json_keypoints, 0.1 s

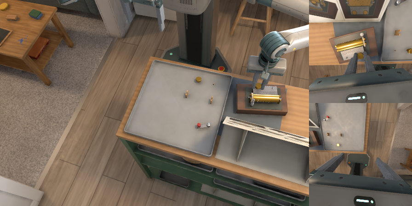R 442 11 1185, 0 0 -100, 0 -100 0, 128. L 406 477 940, 0 0 -100, 22 -98 0, 24. Camera 1069 470 1955, -37 -31 -87, -43 89 -14
{"right": {"points": [442.2, 11.4, 1305.4, 441.9, 85.2, 1185.3, 441.9, -62.8, 1185.6]}, "left": {"points": [405.9, 477.3, 1060.0, 410.6, 455.5, 940.1, 401.0, 498.2, 939.9]}}

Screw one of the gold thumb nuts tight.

{"right": {"points": [442.2, 11.5, 1305.4, 441.9, 85.4, 1185.3, 441.9, -62.6, 1185.5]}, "left": {"points": [406.3, 477.8, 1058.8, 405.8, 458.3, 938.9, 406.1, 496.2, 938.7]}}
